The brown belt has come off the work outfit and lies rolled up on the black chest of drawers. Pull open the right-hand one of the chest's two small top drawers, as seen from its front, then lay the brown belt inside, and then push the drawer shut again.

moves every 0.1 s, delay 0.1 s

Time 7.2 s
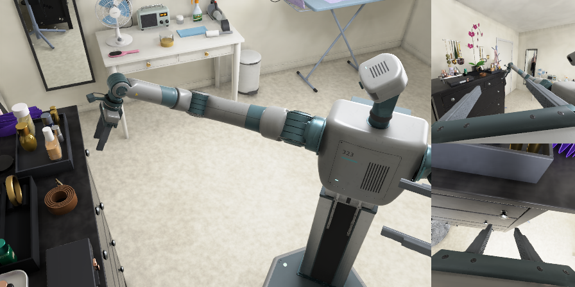C543 R386751523458589484465500594062e483732562 L599670384415507553552485584128e696740350

R504497501
R504497501
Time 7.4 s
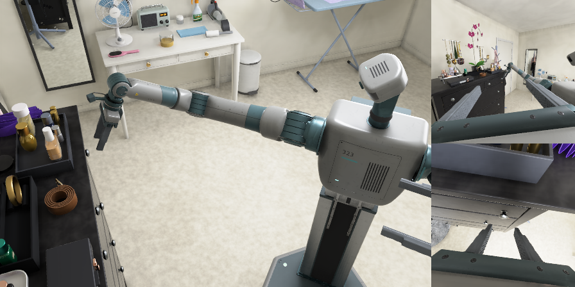C543 R386751523458589484465500594062e483732562 L599670384415507553552485584128e696740350

R503497501
hold
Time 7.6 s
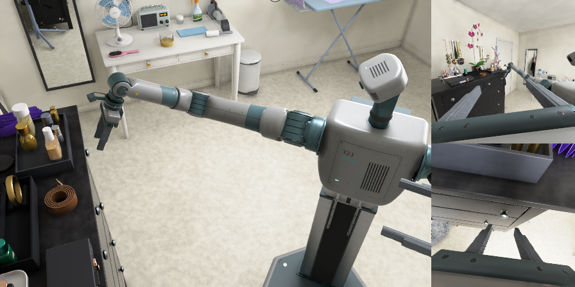C543 R387750523458589484465500594062e484732562 L599670384416507553552485584128e696740350

hold
hold
R496505498
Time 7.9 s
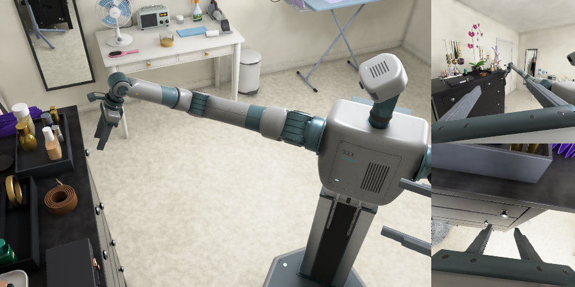C543 R387750523458589484465500594062e484732562 L599670384416507553552485584128e696740350

R490512495
R483519492
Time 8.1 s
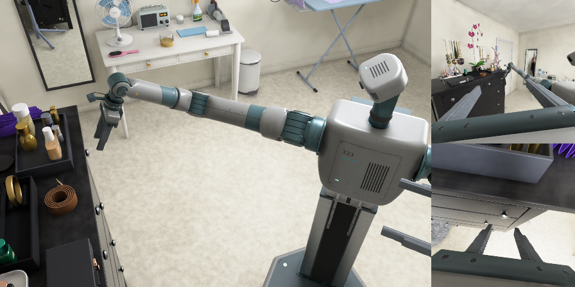C543 R386751523458589484465500594062e484732562 L599670384416507553552485584128e696740350

R480522490
R481519491
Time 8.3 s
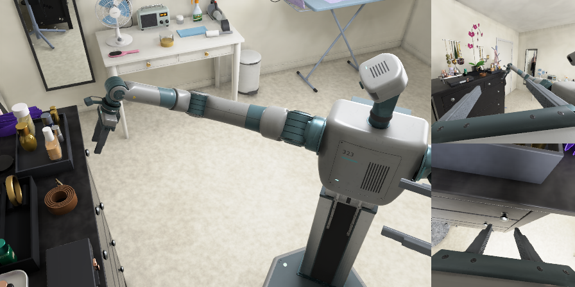C543 R383755521458589484465500594062e483731561 L599670384415507553552485584128e696740350

R483515493
R486510494
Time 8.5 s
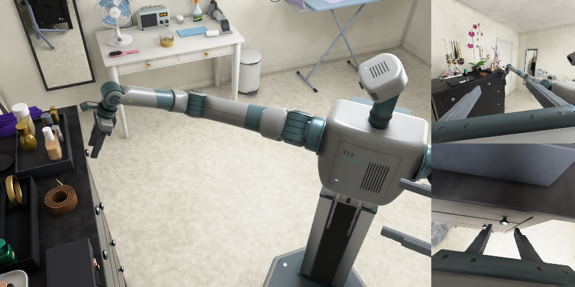C543 R379759520458590484465500594062e481730559 L599670384415507553552485584128e696740350

R489507496
R493504498500500501500
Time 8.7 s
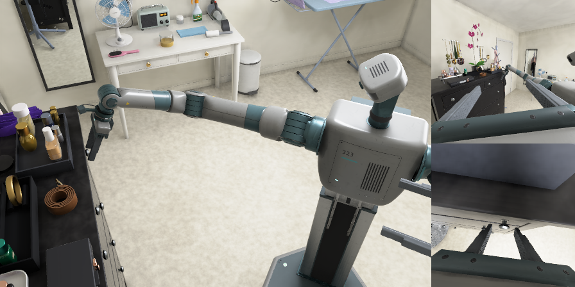C543 R376760518458589484465500594062e480729558 L599670384415507553552485584128e696740350

hold
hold
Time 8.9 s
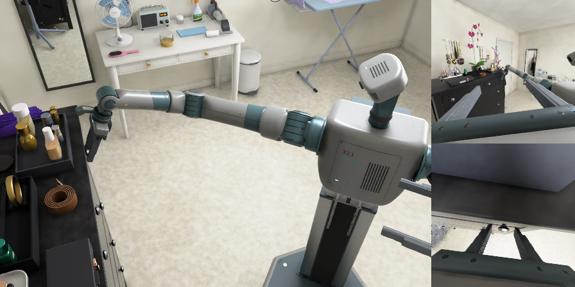C543 R375762518458589484465500594062e479728557 L599670384415507553552485584128e696740350

R502498500500500501460
R502498500500500500460
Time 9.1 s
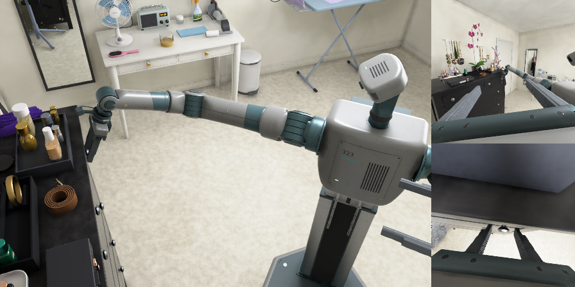C543 R375762518458589484465500594062e479728557 L599670384415507553552485584128e696740350

R502498500500500500460
R502498500500500500467
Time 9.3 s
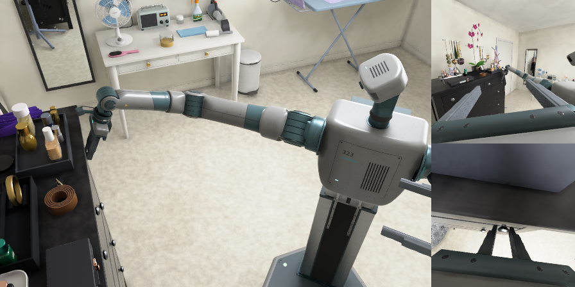C543 R375762518457589485465500594032e480728557 L599670384416507553552485584128e696740350

hold
R507498501
R514498504
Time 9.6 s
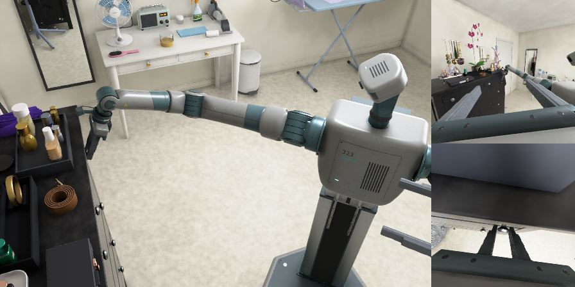C543 R375762518457589485465500594032e479728557 L599670384416507553552485584128e696740350

R525498508
R535498512
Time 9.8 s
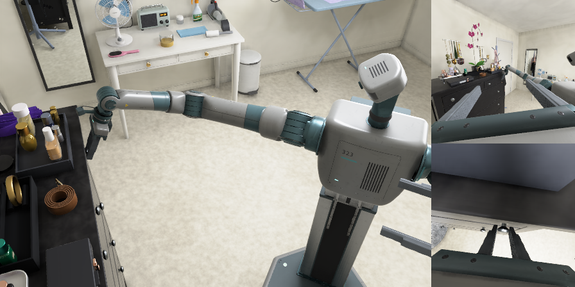C543 R376762518457589485465500594032e480729558 L598670384416507553552485584128e696740350

R543498515
R549498517
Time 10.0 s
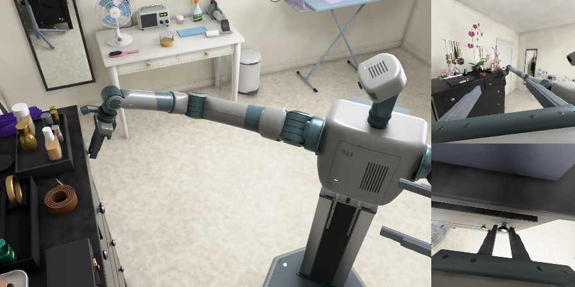C543 R380762520457589485466499594032e483732561 L598670384416507553552485584128e696740350

R552498518
R553498518499499499500e529523526
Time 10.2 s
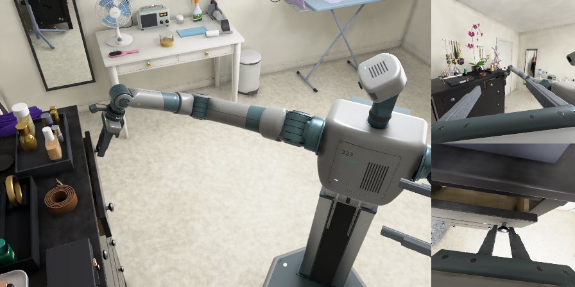C543 R387762523457589485466499594033e487737565 L599670384416507553552485584128e696740350

R553498518
R553498518
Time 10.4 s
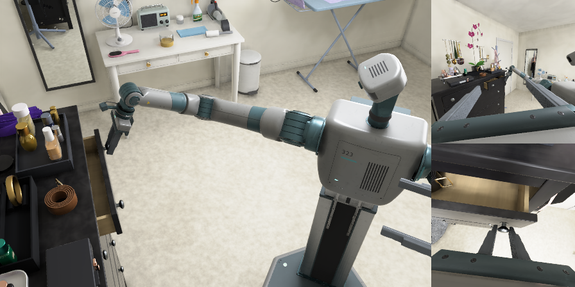C543 R396761526456589485466499594032e492742570 L599670384416507553552485584128e696740350

R554498518
R553498518
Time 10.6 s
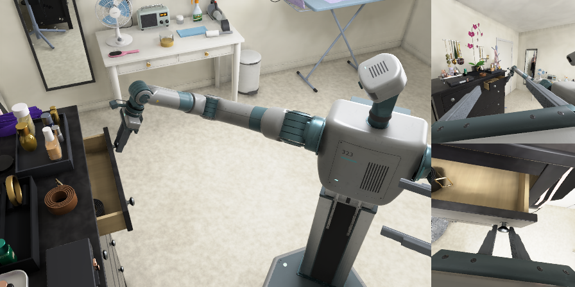C543 R404761529456589485466499594032e498745574 L599670384416507553552485584128e696740350

R549498516
R544498514
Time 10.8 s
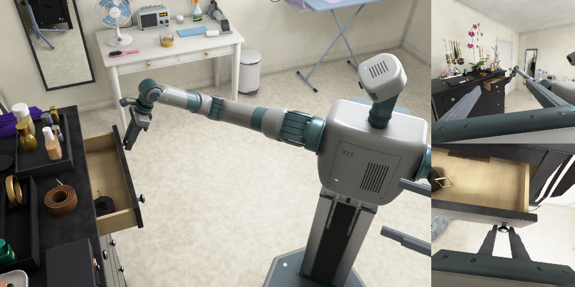C543 R413761532456589486466499594032e503749578 L598670384416507553552485584128e696740350

R535498511
R526498508
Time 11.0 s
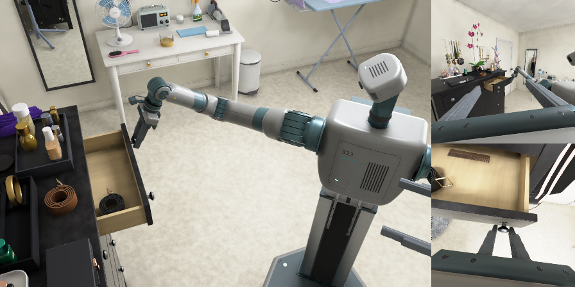C543 R420761535456589485466499594032e508752580 L599670384416507553552485584128e696740350

R516498505
R509498502
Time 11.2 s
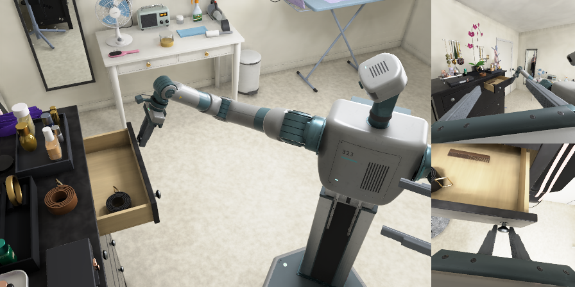C543 R424761537457589485466499594032e511754582 L599670384416507553552485584128e696740350

hold
hold
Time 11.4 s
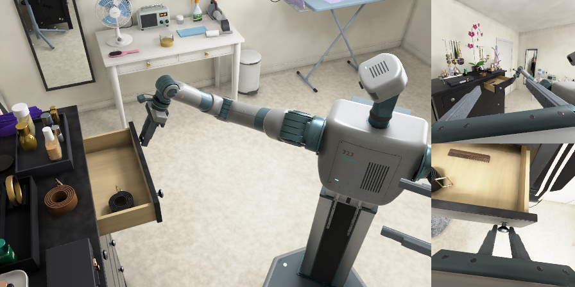C543 R426761537457589485466499594032e512754582 L599670384416507553552485584128e696740350

hold
R506493501499499499528
R509487501
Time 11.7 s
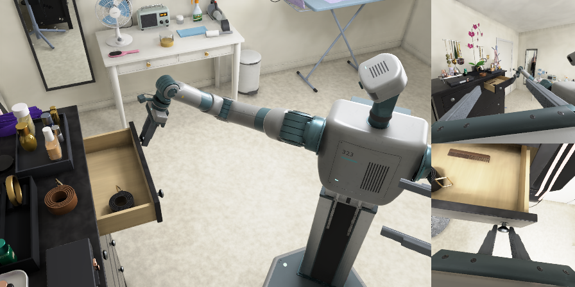C543 R426761537457589485466499594032e512754582 L599670384416507553552485584128e696740350

R512478501499498500500
R512471500499496500500
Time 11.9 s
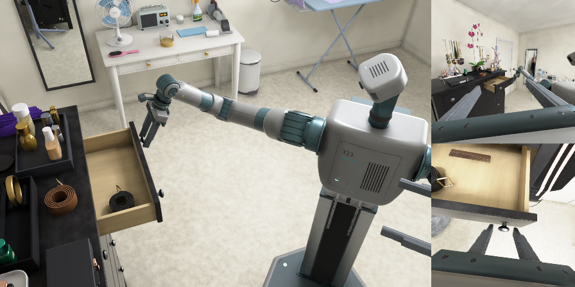C543 R427760537457589485465499594060e511754582 L599670384416507553552485584128e696740350

R510462493499491500500
R508453486499486501540
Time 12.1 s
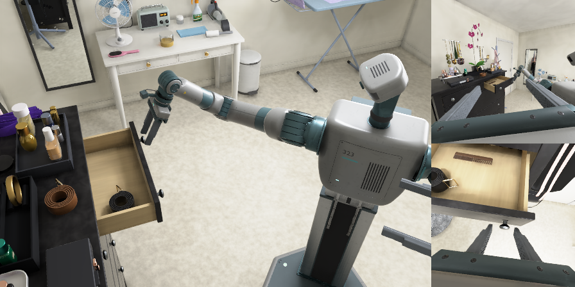C543 R429756537457589484464500593060e511753583 L599670384415507553552485584128e696740350

R504448476499482501540
R502447467500481501532
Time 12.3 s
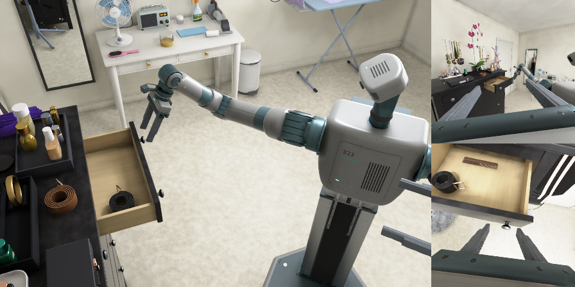C543 R430749535458589480458500591090e508749582 L599670384416507553552485584128e696740350

R496451457500486501500
R492457449
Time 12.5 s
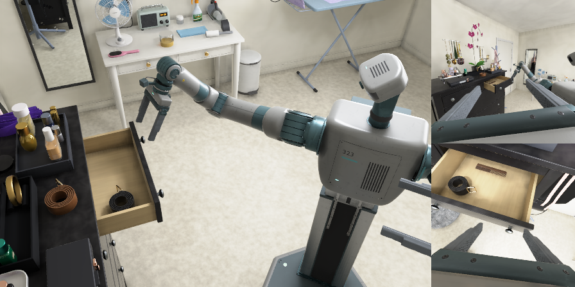C543 R431740531460588475448500585122e502745579 L599670384416507553552485584128e696740350

R487463444
R485467441500499500500
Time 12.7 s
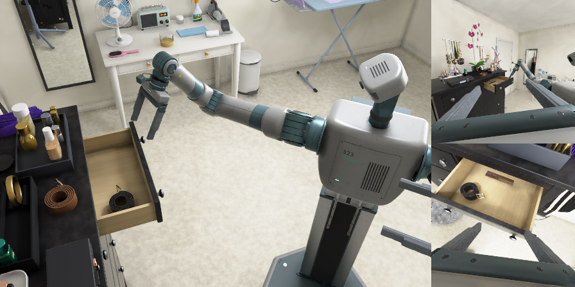C543 R429732523461588473443500582122e496739575 L599670384415507553552485584128e696740350

R484469440
R484470439
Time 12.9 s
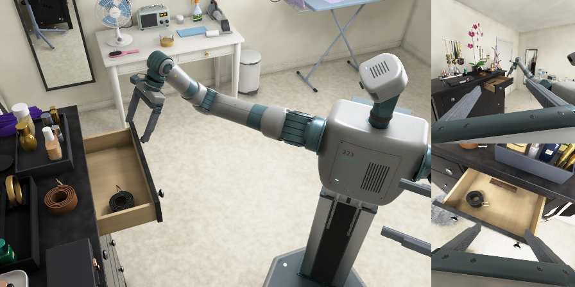C543 R427727513462588473442500582122e489733570 L599670384415507553552485584128e696740350

R485471439
R484471439
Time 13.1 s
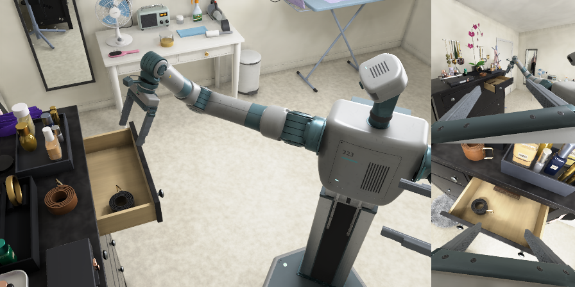C543 R424722502462589473442500581122e484727563 L599670384415507553552485584128e696740350

R482472439
R480474439
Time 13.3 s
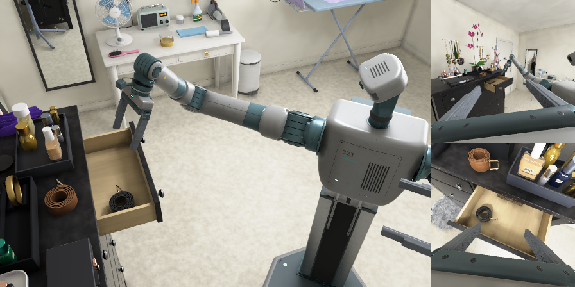C543 R421718492462589473442500581122e479721557 L599670384415507553552485584128e696740350

R477477439
R475480439499498501500
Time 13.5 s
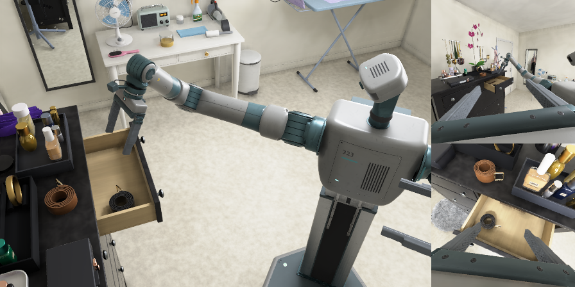C543 R417714482463589473442500581122e475715550 L599670384415507553552485584128e696740350

R472484439500492501500
R471487439500485501500e489461457
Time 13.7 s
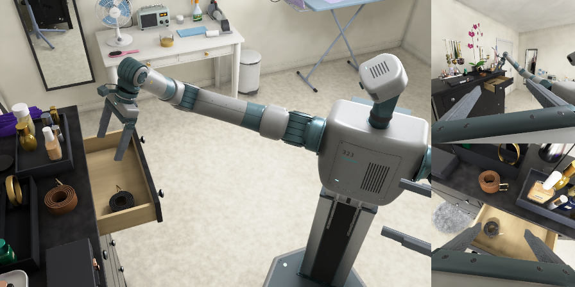C543 R413710471463589473441500581122e471708542 L599670384415507553552485584128e696740350

R469490440500481501500e492459456
R467492442500479501500
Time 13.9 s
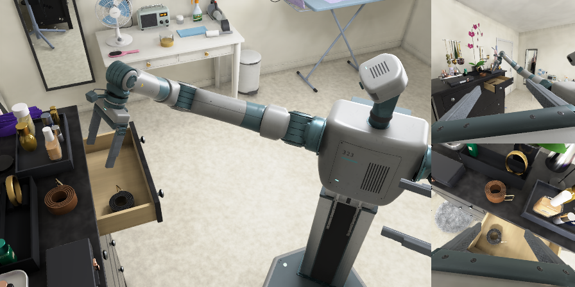C543 R408708461465589471436500577122e469702534 L599670384415507553552485584128e696740350

R468495448499481501500
R470497454499483501500
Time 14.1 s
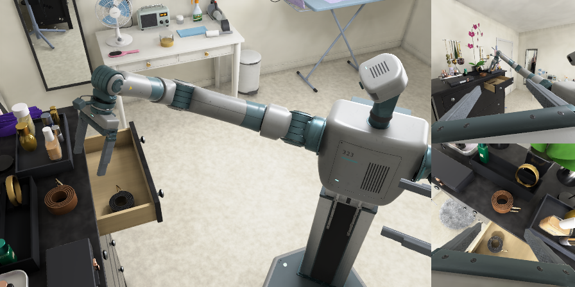C543 R403707451469589467427500569122e468695527 L599670384415507553552485584128e696740350

R477499465499487501500
R483499475499490501500
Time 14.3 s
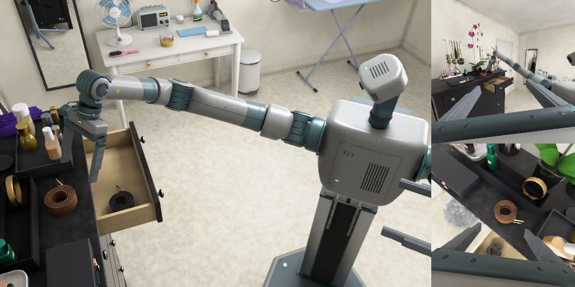C543 R397707442473589464420501561122e468689518 L599670384415507553552485584128e696740350

R491499487
hold
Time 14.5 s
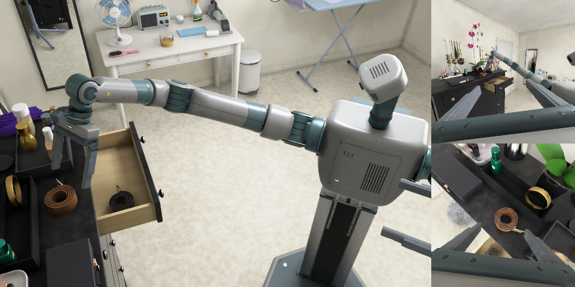C543 R394707437476589462417501555122e468686512 L599670384415507553552485584128e696740350

R500498500500499501500
hold
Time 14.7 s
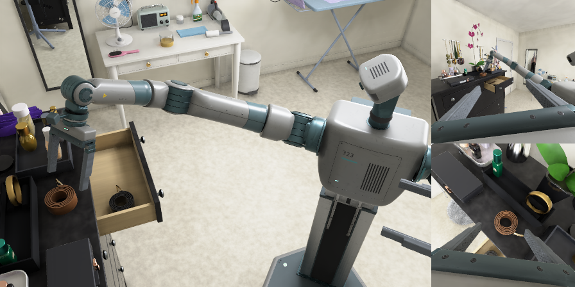C543 R392707435476589461415501553122e468685510 L599670384415507553552485584128e696740350

hold
R502499500
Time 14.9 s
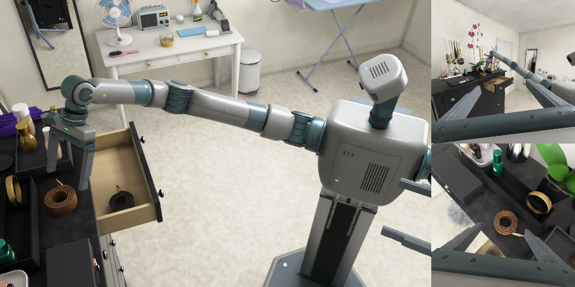C543 R392707436476589461415500553122e468685510 L599670384415507553552485584128e696740350

R499502500500498501484
R495508500500495501500
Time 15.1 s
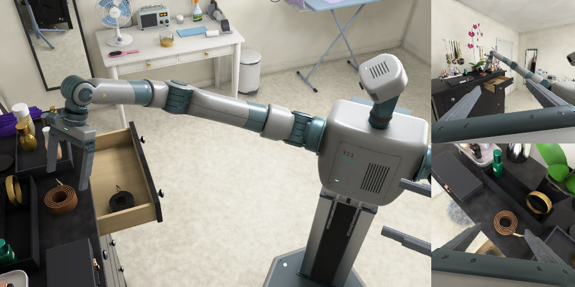C543 R392707435476589461415500553120e468685510 L599670384415507553552485584128e696740350

R490518497500494500500e500500490
R488530491e500501488
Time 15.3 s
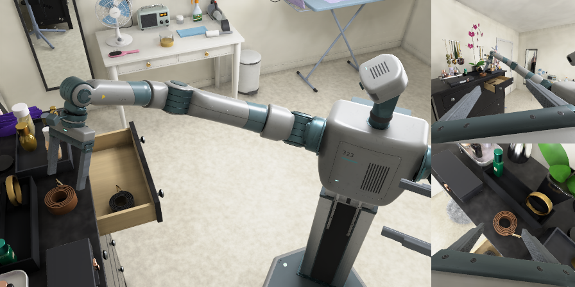C543 R391709435477589461414500550106e468685509 L599670384415507553552485584128e696740350

R489535487e500502489
R492533486e500503490
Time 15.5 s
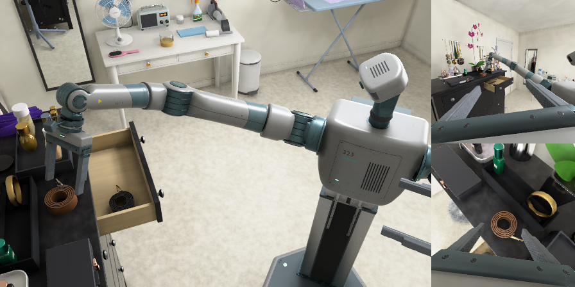C543 R389714434478589460412500548106e468685508 L599670384416507553552485584128e696740350

R495526488
R496519491
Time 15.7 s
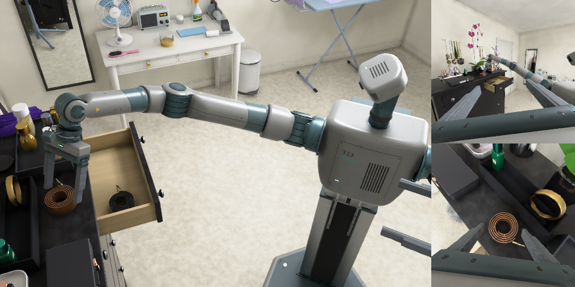C543 R387720431479589460412500548106e467686506 L599670384416507553552485584128e696740350

R498513495
R500507498
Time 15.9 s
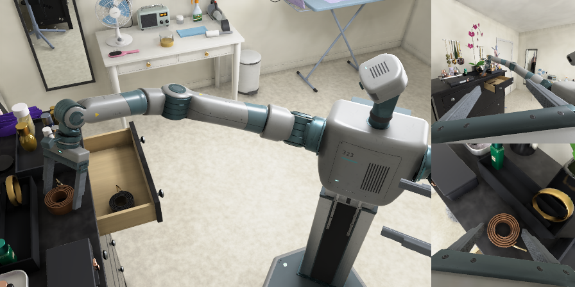C543 R386723429478589460412500548106e467686505 L599670384416507553552485584128e696740350

hold
hold
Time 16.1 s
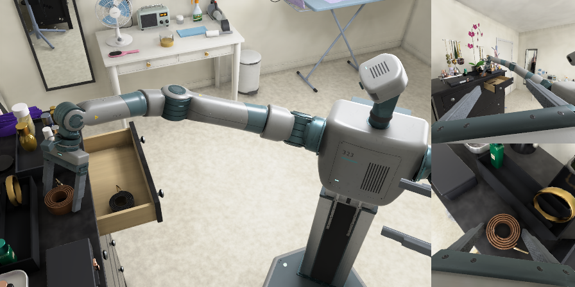C543 R386725429478589460412500548106e467687504 L599670384415507553552485584128e696740350

R502498501499500501460
R502498500499500501460
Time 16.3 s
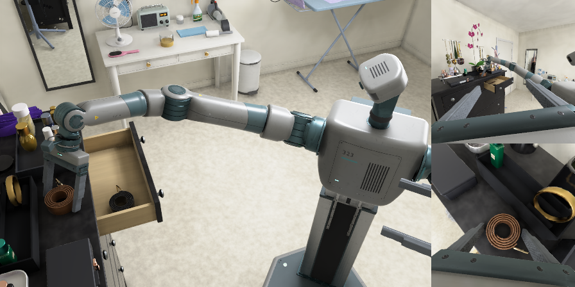C543 R386725429478589460412500548105e467687505 L599670384416507553552485584128e696740350

R502498501500500500460
R502498501500500500490
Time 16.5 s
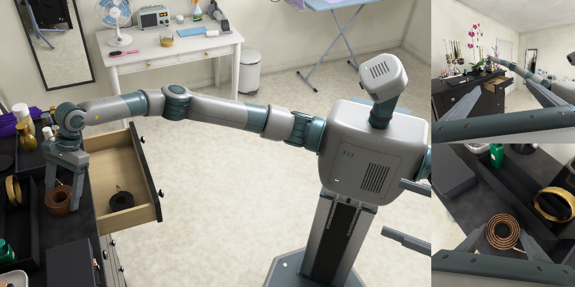C543 R386725429478589460412500548089e467687505 L599670384415507553552485584128e696740350

R502498500500500500490
R502498500500500500490
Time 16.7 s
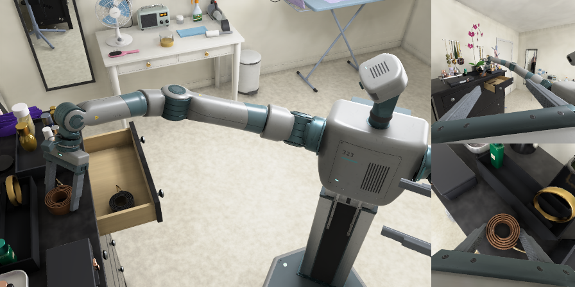C543 R385725429478589460412500548089e467687505 L599670384415507553552485584128e696740350

hold
hold
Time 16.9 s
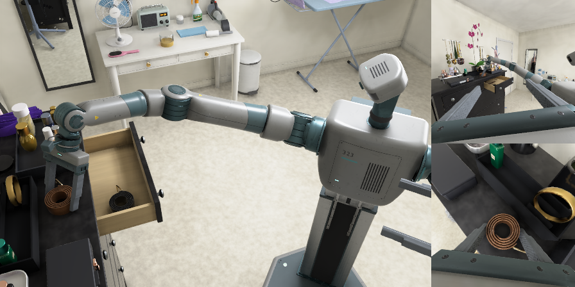C543 R385725429478589460412500548089e467687505 L599670384416507553552485584128e696740350

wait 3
R504491502
R507484503
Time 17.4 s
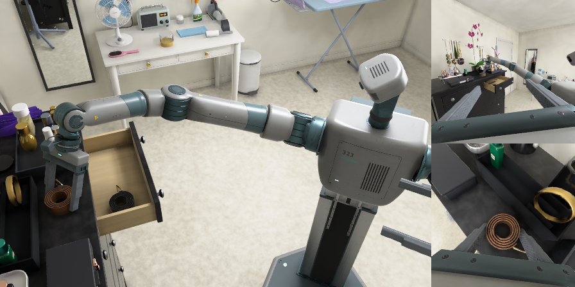C543 R385725429478589460412500548089e467687504 L599670384416507553552485584128e696740350

R514474508500502501500
R522470514500504501500
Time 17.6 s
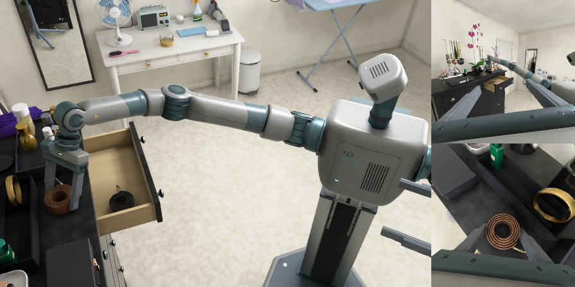C543 R386723429478589460412500548089e467686505 L599670384416507553552485584128e696740350

R533474524499509500500
R541482532499513500500
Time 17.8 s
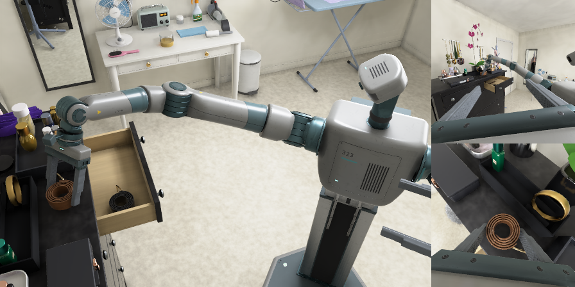C543 R388719431477589461413499550089e468685509 L599670384416507553552485584128e696740350

R547491538500516499500
R551497541500517499500
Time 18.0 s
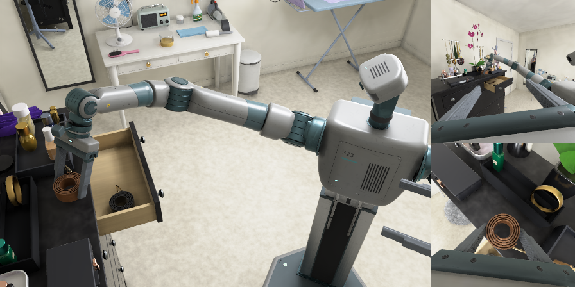C543 R394715435474589462417499556089e468687518 L599670384416507553552485584128e696740350

R551501545500519499500
R549504550500520499500
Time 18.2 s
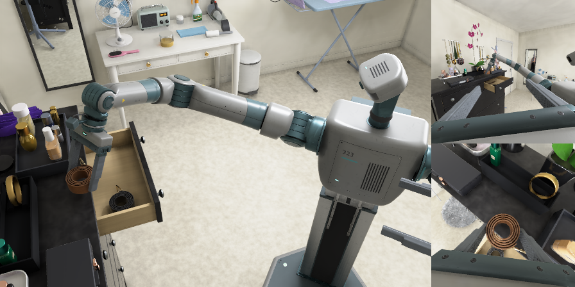C543 R402714442470588464423499564089e469692527 L599670384416507553552485584128e696740350

R540509556500521499500
R530514561501522499500
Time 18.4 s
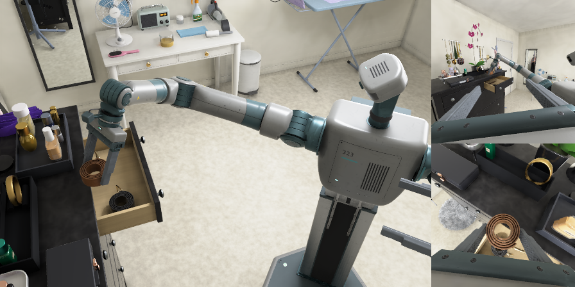C543 R410715450466588468431500572089e470699535 L599670384416507553552485584128e696740350

R516521564501522498500
R503525565501521499500e509544523
